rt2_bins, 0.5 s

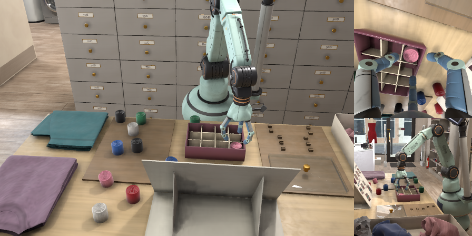R 394 100 101, 0 0 -100, 97 -26 0, 68, tips 0 -42 146, 36 20 146, -37 21 147. Base. Camera 1454 -8 822, -85 -10 -52, -11 99 -1

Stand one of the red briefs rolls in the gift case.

0 164 94 141 129 128 141 133 128 128 128 128 128 128 128 128 128 128 128 128
